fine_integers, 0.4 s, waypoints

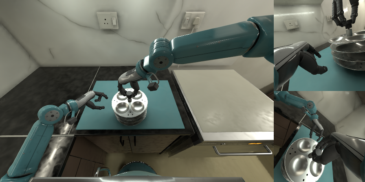R 420 36 189, 1 0 -100, 30 96 0, 25, tips 16 26 124, 24 65 125, 7 65 125. L 445 185 83, 22 -58 -79, -87 24 -42, 25, tips 16 -19 125, 16 -74 126, 6 -43 74. Base. Head 0 48. Camera 147 0 509, 67 0 -74, 0 -100 0
41993,3597,18853,4695,30989,0,2480,1591,2554,12407,2388,6519,12535,680,6549,12483,44531,18499,8316,15828,-23546,9578,2506,1552,-1870,12459,1555,-7434,12589,621,-4319,7411,0,0,0,-2,8375

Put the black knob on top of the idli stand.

42046,3465,18775,14394,27891,-31,1031,1662,4036,12024,2257,5750,12333,636,5783,12215,44581,18510,8313,15835,-23552,9562,2492,1557,-1880,12460,1552,-7417,12586,572,-4388,7402,0,-3,-1,-4,8373
